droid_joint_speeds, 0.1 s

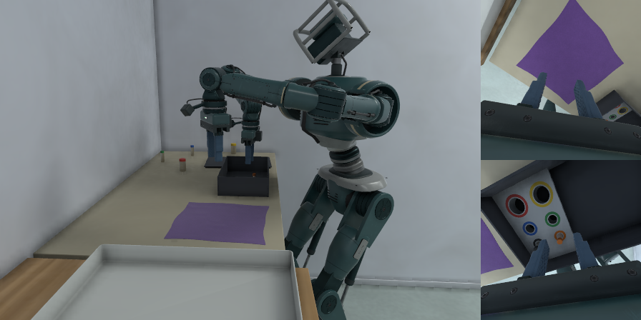R joints 114 42 -118 135 -86 70 -54, 309 -141 935, 2 -1 -100, -60 -80 -1, 40. L joints 98 26 -86 69 -86 100 -136, 560 159 1045, 0 0 -100, 0 -100 0, 45. Torso joints 380. Base. Camera 895 1083 1284, -39 -88 -25, -91 41 0

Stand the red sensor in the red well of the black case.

[0.31, 0.67, -0.40, -0.11, -0.16, 0.10, -1.10, 0.41, 0.00, 0.02, 0.00, 0.02, 0.00, 0.00, 0.00, 0.59, -0.001, 0.000, 0.000, 0.00]
